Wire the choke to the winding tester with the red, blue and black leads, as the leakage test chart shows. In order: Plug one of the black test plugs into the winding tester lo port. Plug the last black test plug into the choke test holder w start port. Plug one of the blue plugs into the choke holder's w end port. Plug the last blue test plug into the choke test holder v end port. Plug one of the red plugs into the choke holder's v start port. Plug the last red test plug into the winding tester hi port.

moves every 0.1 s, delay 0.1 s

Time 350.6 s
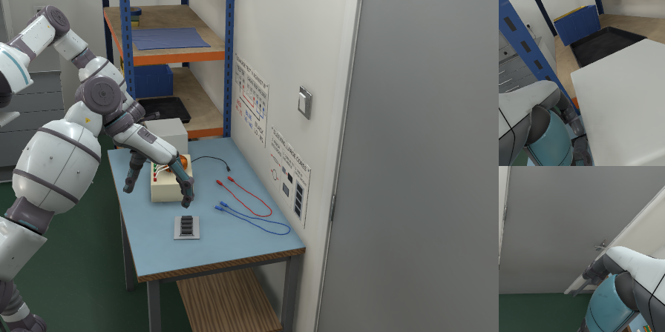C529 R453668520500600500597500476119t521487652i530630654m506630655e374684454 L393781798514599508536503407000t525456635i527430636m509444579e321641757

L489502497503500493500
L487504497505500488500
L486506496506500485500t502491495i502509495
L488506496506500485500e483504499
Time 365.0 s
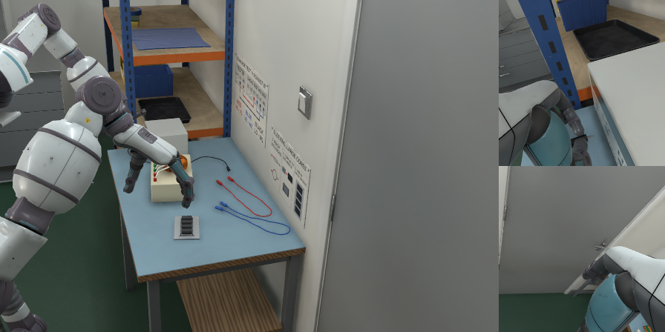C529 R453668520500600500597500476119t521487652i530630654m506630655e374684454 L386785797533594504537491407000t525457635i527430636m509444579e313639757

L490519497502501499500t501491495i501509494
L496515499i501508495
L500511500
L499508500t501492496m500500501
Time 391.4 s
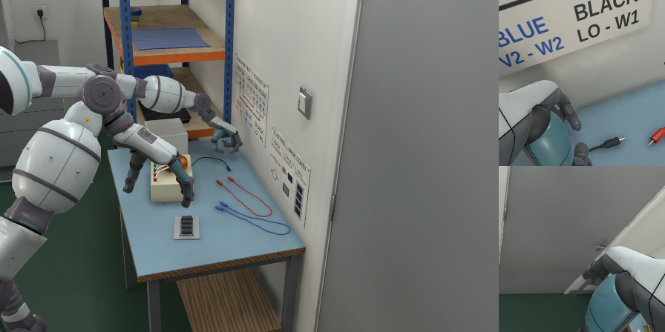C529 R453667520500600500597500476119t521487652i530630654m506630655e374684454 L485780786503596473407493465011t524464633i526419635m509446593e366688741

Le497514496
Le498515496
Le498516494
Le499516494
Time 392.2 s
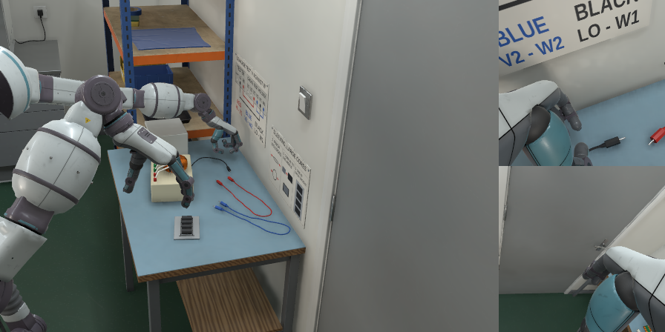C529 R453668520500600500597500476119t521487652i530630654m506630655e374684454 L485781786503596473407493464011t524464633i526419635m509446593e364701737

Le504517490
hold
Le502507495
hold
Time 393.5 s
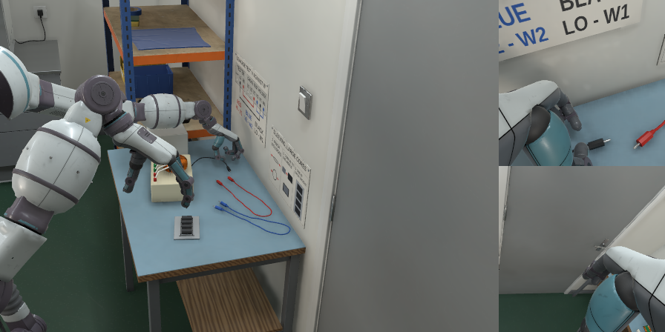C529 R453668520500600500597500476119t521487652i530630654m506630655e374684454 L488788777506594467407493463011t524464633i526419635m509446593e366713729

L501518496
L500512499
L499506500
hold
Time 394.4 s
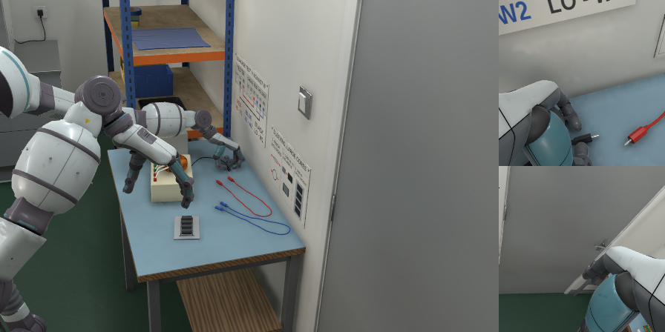C529 R453668520500600500597500476119t521487652i530630654m506630655e374684454 L489794774508594466408494462010t524464633i526420634m509446593e368716726

Lt500496500
Lt500497500i500504501
Lt500497500i500504501
L498506499i500504501
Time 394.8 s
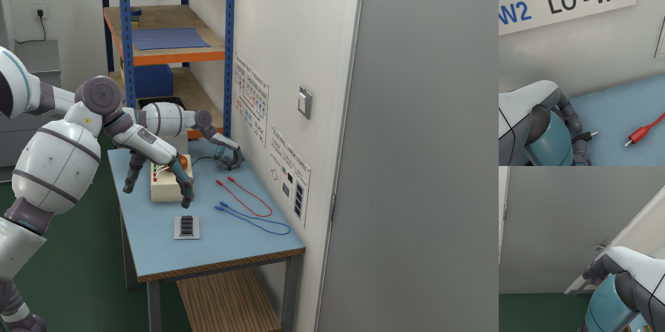C529 R453668520500600500597500476119t521487652i530630654m506630655e374684454 L489794775508594466408494462005t524460633i526423635m509446593e368716726

Lt500497500i500505500
Lt500497500i500504501
Lt500496500i500504501
Lt500499499i500502499
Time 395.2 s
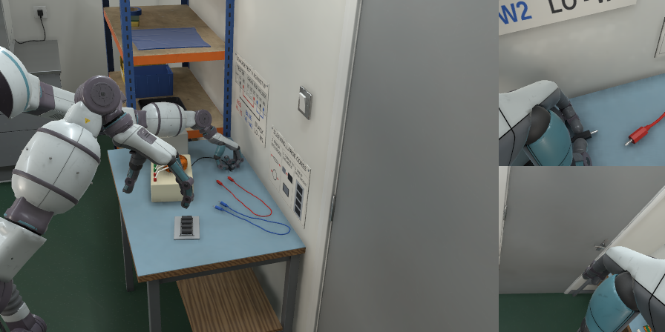C529 R453668520500600500597500476119t521487652i530630654m506630655e374684454 L489794775508594466408494462000t524457633i527428635m509446593e368716726

Lt501493496i501507496m500500497
Lt502488493i503512493m500501496
Lt501487494m500500496
Lt502487494i502512494m500500496
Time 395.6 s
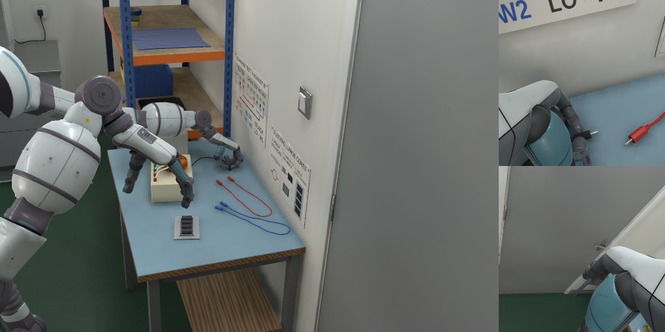C529 R453668520500600500597500476119t521487652i530630654m506630655e374684454 L489795775508594466408494462000t524455632i528429634m509446590e368716726

Lm500500496
Lm500500496
Lm500500496
hold
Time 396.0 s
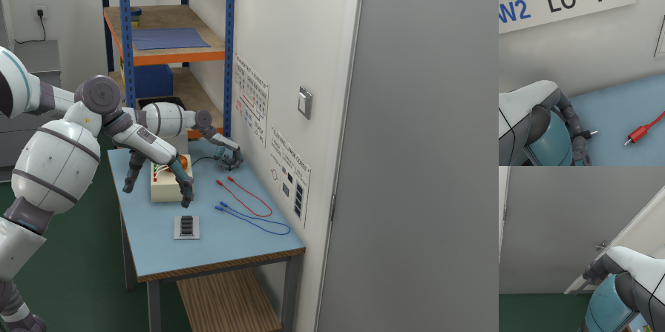C529 R453668520500600500597500476119t521487652i530630654m506630655e374684454 L489795774508594466408494462000t524455632i527429634m509446585e368716726

Lm500500496
hold
hold
L499499500m500498498
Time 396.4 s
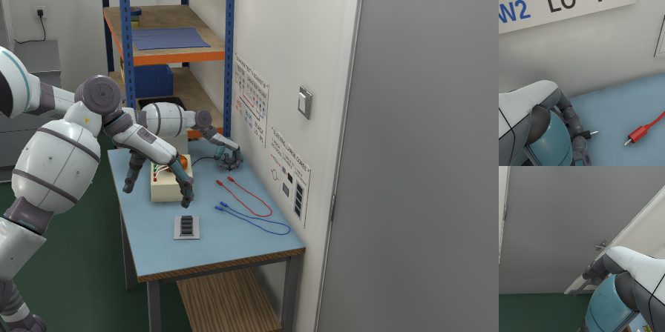C529 R453668520500600500597500476119t521487652i530630654m506630655e374684454 L489795774508594466408494462000t524455632i527429634m509446580e368716726

L499492500
L500482500
L500472500t502491496i502509496
L499461500500499502500t501495498i501505498
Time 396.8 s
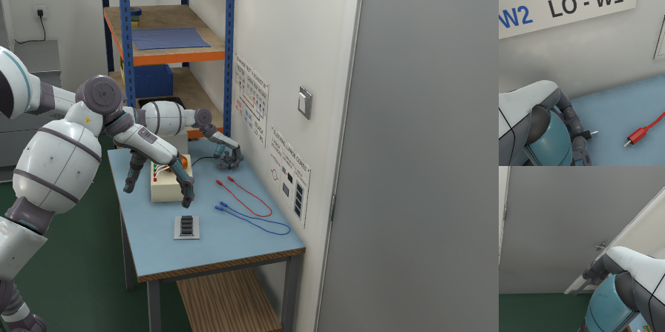C529 R453668520500600500597500476119t521487652i530630654m506630655e374684454 L489792774507594466408493462000t524455632i527429634m509444578e366715727

L498452500500497504500t501494498i501506498
L499446501501494508500t501492497i501508497e488471523
L496446501501491512500t501491495i501509495e494464523
L487452503501489516500t502489494i502510494
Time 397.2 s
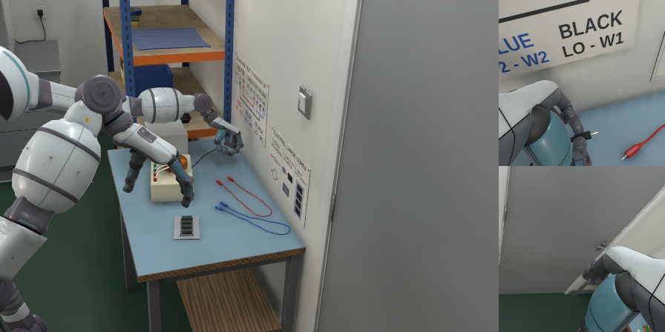C529 R453667520500600500597500476119t521487652i530630654m506630655e374684454 L488774775504594467410489458000t524455633i527429635m509444578e360708735

L475460506500488518500t502488494i502512493
L460475509499488520500t502487494
L449487510498487520500t502486494i503513493
L443495509497487520500
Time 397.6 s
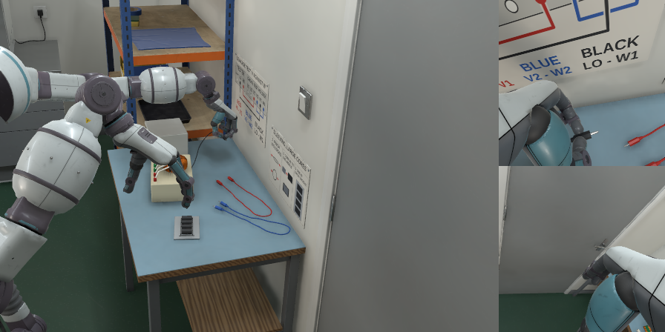C529 R453668520500600500597500476119t521487652i530630654m506630655e374684454 L479757777487594468423470444000t524455632i527430635m509444578e357694743

L442497506495487518500
L448498503495488514500e475496507
L454498500496489510500e472505504
L456499497497489507500e468512502
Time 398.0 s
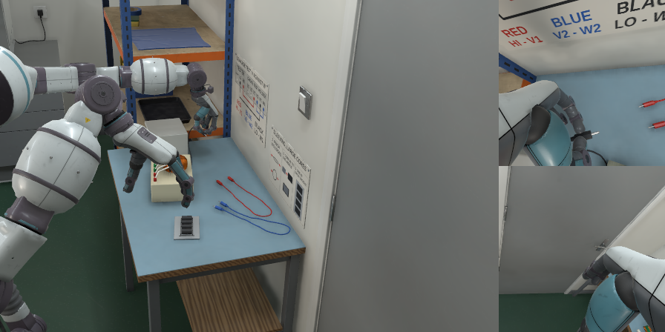C529 R453667520500600500597500476119t521487652i530630654m506630655e374684454 L456755780473588461443453432000t524455633i530430635m509444578e347687748

L455498495497488504500
L452499493498486502500
L447499491498485502500
L443499488499483501500
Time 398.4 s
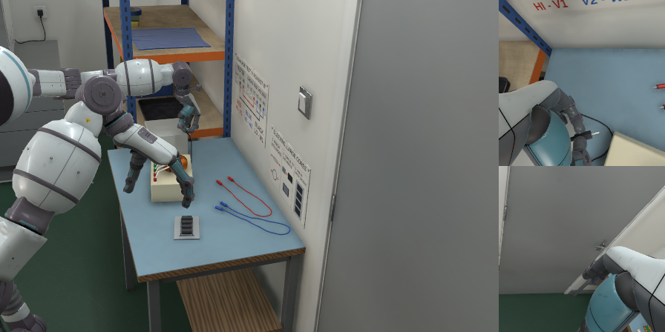C529 R453668520500600500597500476119t521487652i530630654m506630655e374684454 L439754778476585454459448425000t524455633i530429635m509444578e331695749

L440499487499482501500
L440498486499482501500
L441498485499482501500e447525479
L442499482499482500500e444517479
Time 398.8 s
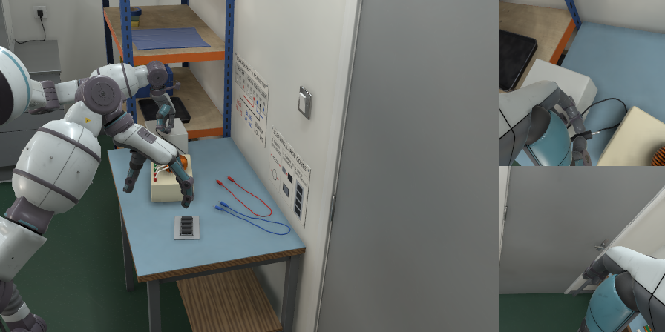C529 R453668520500600500597500476119t521487652i530630654m506630655e374684454 L416753774488586449478448417000t524455633i530429635m509444578e308708743

L447500478501482499500e441506481
L453499472503482498500t503486493i500514492e440497482
L465501464506482496500e448504477
L479503455509482494500
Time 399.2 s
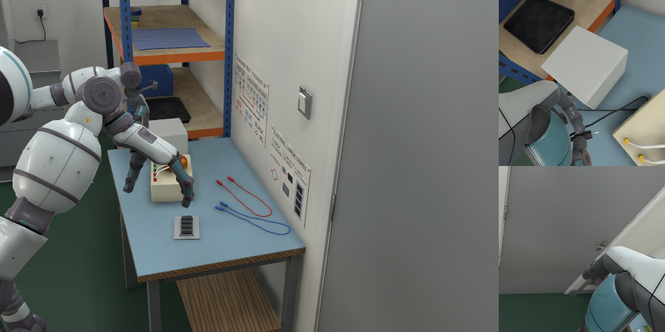C529 R453668520499600500597501476119t521487652i530630654m506630655e374684454 L395752766504587451499451413000t524454633i529429635m509444578e284712736

L491509448513484494500
L500511443516485492500
L504513441517489492500e482520473
L504514441518492492500e486519475
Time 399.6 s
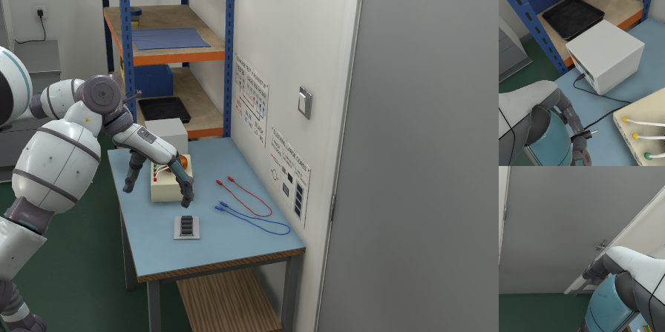C529 R453667520500600500597500476119t521487652i530630654m506630655e374684454 L390755747523593470516466407000t525454633i527429635m509444578e270720724

L505515443517495492500e491515480
L506520445515497493500e496517482
L511528455511499494500
L513540468507500497500e507527476
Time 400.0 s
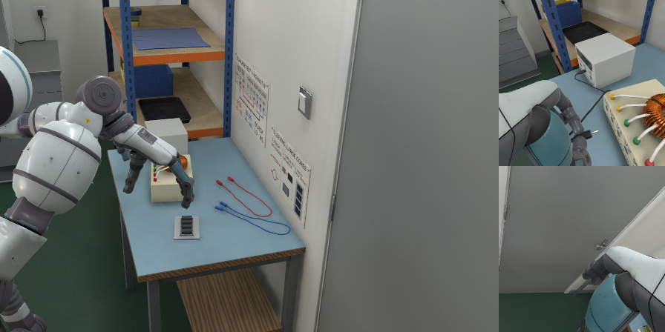C529 R453667520500600500597500476119t521486652i530630654m506630655e374684454 L393761725537593495521487403000t525454633i527429635m509444578e266727715

L514544482503500498500e508523480
L512543493
L507537500500500501500
L506524501t502485493i503515492
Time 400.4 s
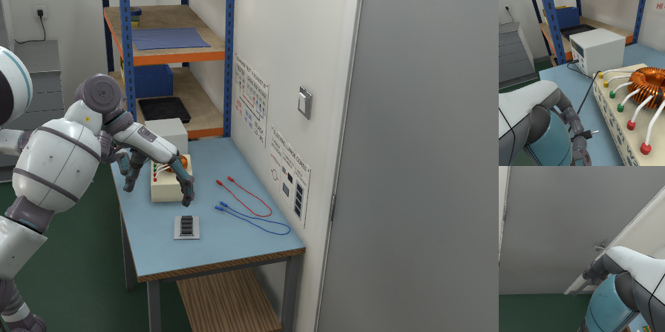C529 R453668520500600500597500476119t521487652i530630654m506630655e374684454 L398777717540592502521493402000t524454633i527429636m509444578e268735708

L503514501
L500507500
Lt502485492i500516491
hold
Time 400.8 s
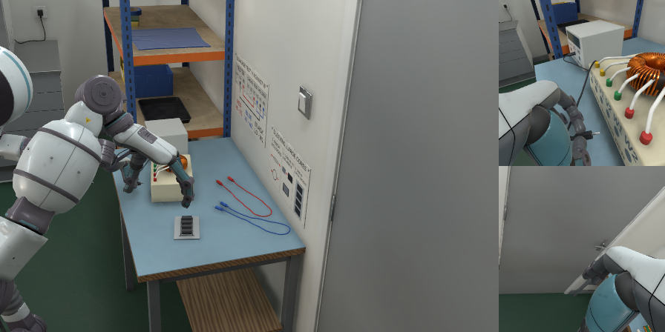C529 R453668520500600500597500476119t521486652i530630654m506630655e374684454 L399784717540592502521493402000t524454634i531429636m509444578e269738706

hold
hold
hold
L504503501500498500500
L509503501500497500500e512507500
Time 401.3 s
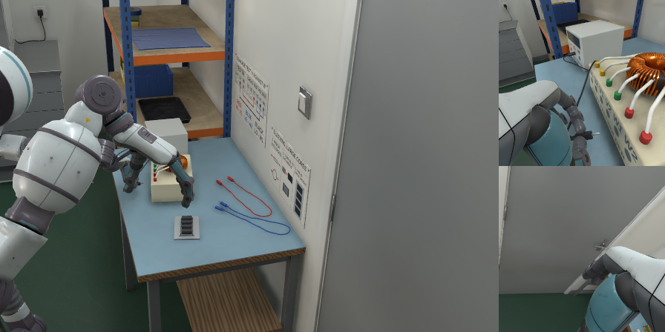C529 R453668520500600500597500476119t521486652i530630654m506630654e374684454 L399784717540592502521493402000t524454634i531429636m509444578e269738706

L511504501500496500500e515509499
L510503501500496500500e514509498
L508503500e511508497
L506502500500498500500e509505499
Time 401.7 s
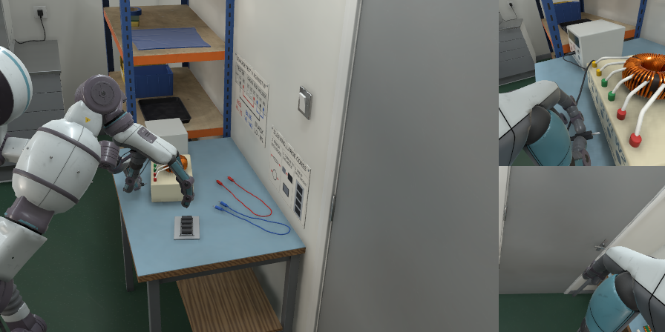C529 R453667520500600500597500476119t521486652i530630654m506630654e374684454 L403785717541591504525493403000t524454634i531429636m509444578e274741705

hold
hold
hold
L500500500
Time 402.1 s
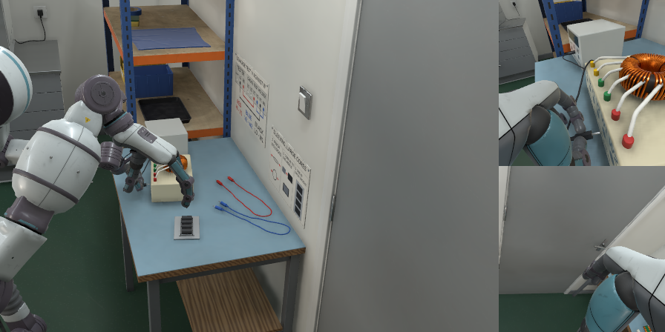C529 R453668520500600500597500476119t521486652i530630654m506630654e374684454 L405785717541591505527493404000t524454634i531429636m509444578e277742705

hold
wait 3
L501500500
L502499499
L503499499
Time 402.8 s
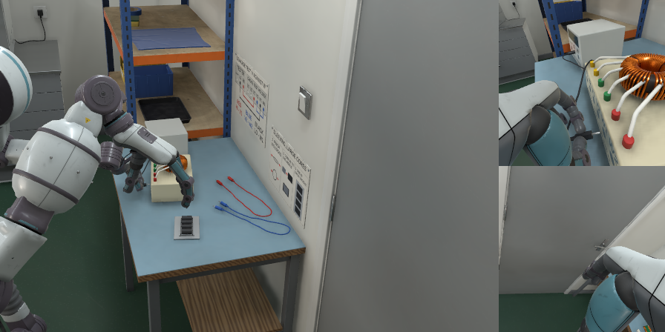C529 R453668520500600500597500476119t521486652i530630654m506630654e374684454 L405785717541591505527493404000t524454634i531429636m509444578e277742705

L503499499
L503500500
L503500500
hold
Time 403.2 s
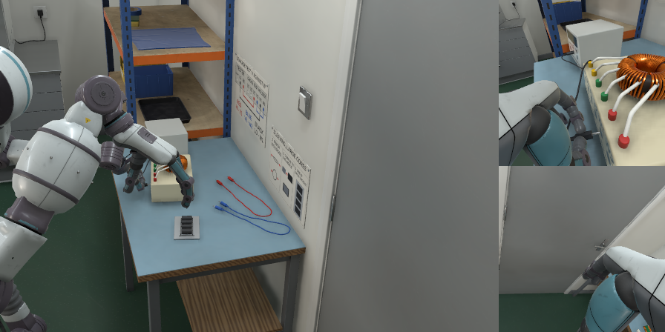C529 R453668520500600500597500476119t521486652i530630654m506630654e374684454 L406785717541591505527493404000t524454634i531429636m509444578e278743705

L502500500
L502500500
L503500500
L504500500
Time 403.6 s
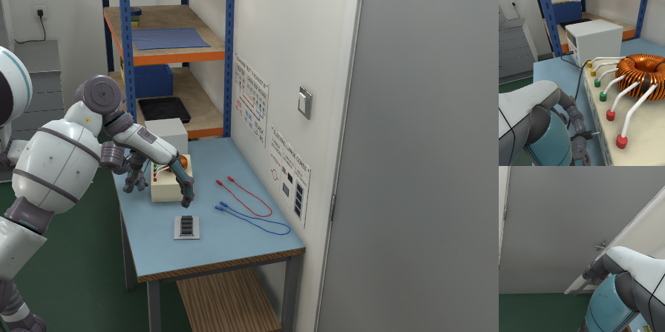C529 R453668520500600500597500476119t521486652i530630654m506630654e374684454 L407785717541591505527493404000t523454634i531429636m509444578e279743705

L500500500
hold
hold
hold
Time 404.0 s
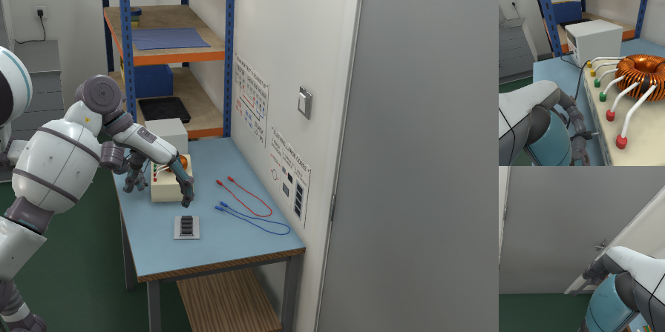C529 R453667520500600500597500476119t521486652i530630654m506630655e374684454 L407785717541591505527493404000t523454634i531429636m509444578e279743705

hold
hold
hold
hold
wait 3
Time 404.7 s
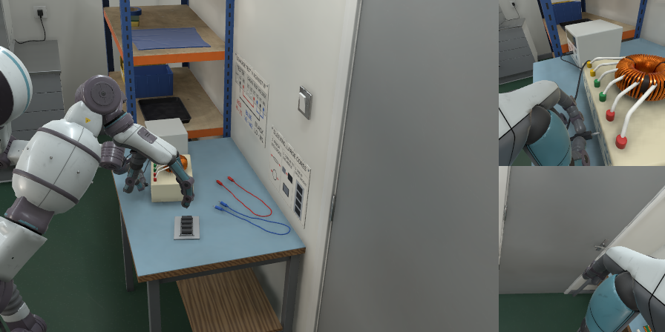C529 R453668520500600500597500476119t521486652i530630654m506630654e374684454 L407785717541591505527493404000t523454634i531429636m509444578e279743705

hold
hold
hold
hold
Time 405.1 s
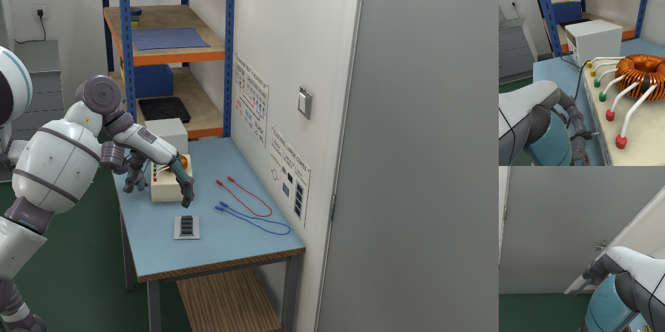C529 R453668520500600500597500476119t521486652i530630654m506630655e374684454 L407785717541591505527493404000t523454634i531430636m509444578e279743705

hold
hold
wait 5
L499500499
L494500497
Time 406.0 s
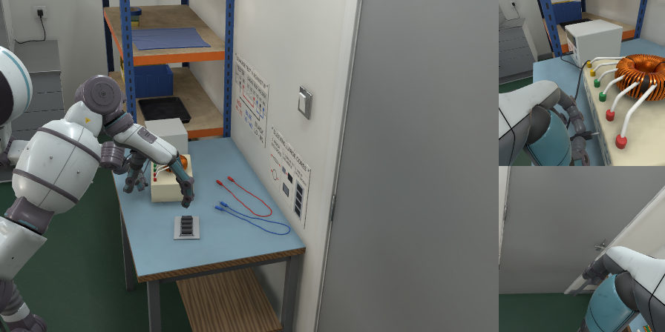C529 R453668520500600500597500476119t521486652i530630654m506630654e374684454 L407785717541591505527493404000t523454634i531430636m509444578e279743705

L488500494
L487500486
L489500478499501500500t505485491e491501492
L495501472t504485492i499516491e498503494
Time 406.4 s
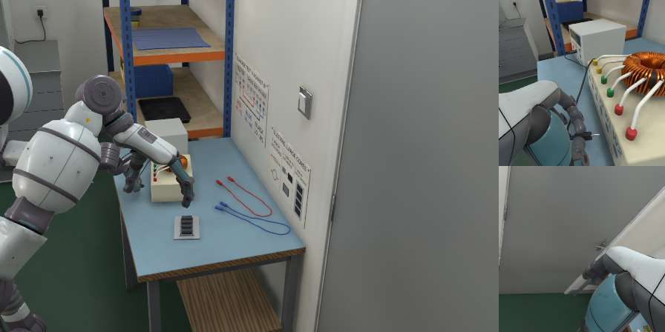C529 R453668520500600500597500476119t521486652i530630654m506630654e374684454 L403785713541591505527493404000t521454634i531429636m509444578e275743703

L500501469500502501500
L503501467500502501500
L502501468499502501500t509486492i494512494
L502502468e507510491
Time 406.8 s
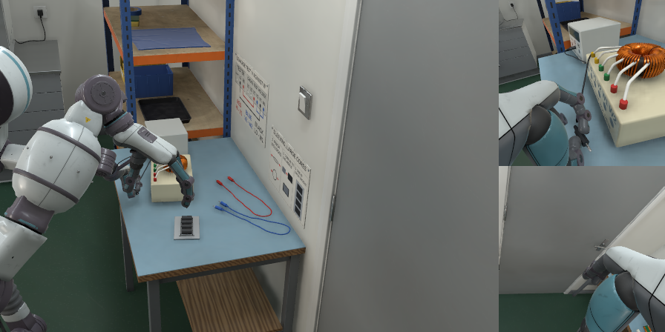C529 R453668521500600500597500476119t521486652i530630654m506630654e374684454 L402785702540591504524494403000t516449632i538433635m509444578e275745701

L502502468499501500500e508508493
L502502472t511490494i492515492e507508493
L502501477500501500500
L501500489t505502503i495503499m500501501
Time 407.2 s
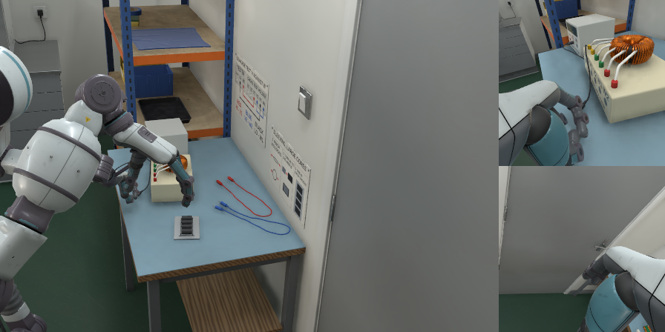C529 R453667520500600500597500476119t521486652i530630654m506630654e374684454 L402785691540592502522493403000t518442628i531438634m509444578e278748698

Lt507506505i498497502m500501505
R500500502 L500501502m500502509
Lm500501509
Lt506494498i501506497
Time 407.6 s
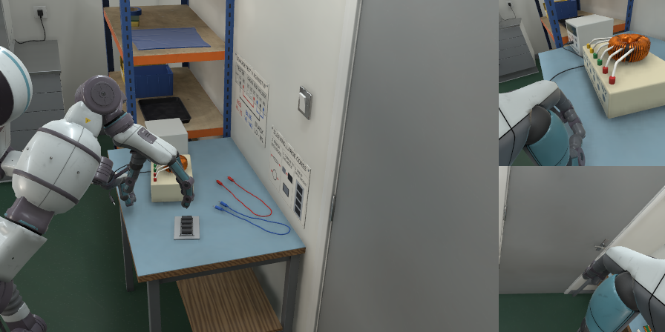C529 R453668520500600500597500476119t521486652i530630654m506630654e374684454 L403786690540592502522493403000t520449633i528435636m509446585e279749697

Lt505488494i502511493m500500499
Lt505489495i502510494m500500496
Lt504493497i501506496
R500500500
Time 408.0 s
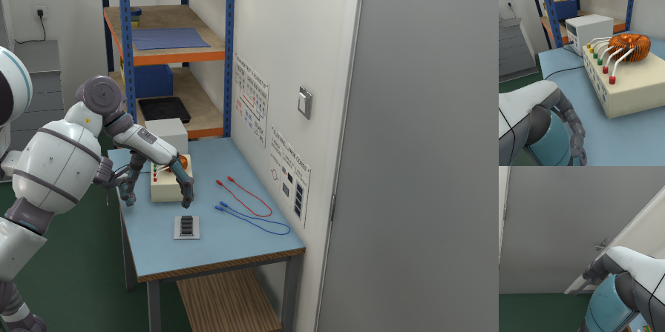C529 R453668520500600500597500476119t521486652i530630654m506630654e374684454 L403785690540592502522493403000t521448633i528436636m509446585e278749697

hold
Lt505492496i502508495m500499499
hold
hold
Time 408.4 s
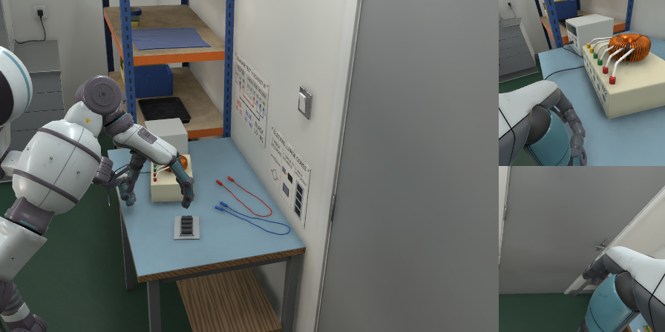C529 R453668520500600500597500476119t521486652i530630654m506630654e374684454 L403786690540592502522493403000t521448633i528435635m509445584e279749697

Lt504491496
Li501509495m500500499
Li501508495
Lt504493497i500507496
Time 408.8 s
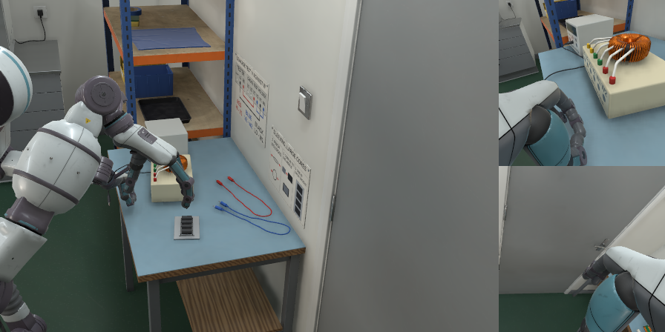C529 R453668520500600500597500476119t521486652i530630654m506630654e374684454 L403786690540592502522493403000t521447633i529435635m509445583e279749697

Lm500500501
hold
hold
hold
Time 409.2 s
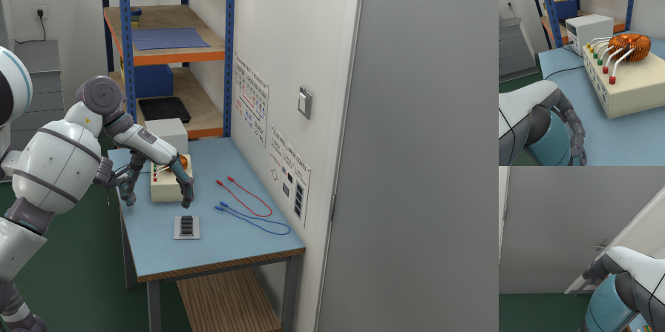C529 R453668520500600500597500476119t521486652i530630654m506630654e374684454 L403786690540592502522493403000t521448633i528435636m509445584e279749697

hold
hold
hold
hold
